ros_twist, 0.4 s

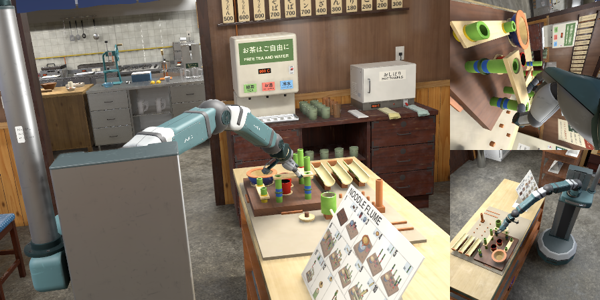R 658 -562 138, -1 -63 -78, 100 -5 3, 19, tips 17 23 106, 17 69 108, 6 45 62. Base. Camera -1006 -117 736, 96 -10 -27, -12 -99 -8

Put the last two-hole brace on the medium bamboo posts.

twist: {linear: {x: 0.000, y: 0.000, z: -0.086}, angular: {x: 0.00, y: 0.00, z: 0.00}}
gripper: {position: 0.004}
thumb: {thumb_x: 0.000, thumb_y: 0.000, thumb_z: 0.000}
index: {index_x: 0.000, index_y: 0.000, index_z: 0.000}
middle: {middle_x: 0.000, middle_y: 0.000, middle_z: 0.000}
cmd_vel: {linear: {x: 0.000, y: 0.000}, angular: {z: 0.000}}
